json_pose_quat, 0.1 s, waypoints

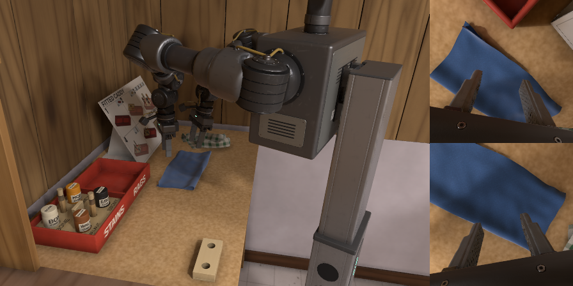R 494 -97 107, 15 17 -97, 88 -47 6, 52. L 539 24 105, -1 1 -100, 79 -61 -1, 53. Base. Camera -230 919 683, 48 -77 -42, -84 -54 3
{"right": {"position": [0.494, -0.097, 0.107], "rotation": [0.032, -0.849, -0.515, -0.110], "gripper": 0.052}, "left": {"position": [0.539, 0.024, 0.105], "rotation": [0.004, -0.898, -0.440, 0.001], "gripper": 0.053}, "base": [0.000, 0.000, 0.000]}

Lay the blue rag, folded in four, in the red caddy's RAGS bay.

{"right": {"position": [0.449, -0.076, 0.113], "rotation": [0.046, -0.918, -0.365, -0.147], "gripper": 0.059}, "left": {"position": [0.548, -0.008, 0.111], "rotation": [0.002, -0.966, -0.260, -0.001], "gripper": 0.060}, "base": [0.000, 0.000, 0.001]}
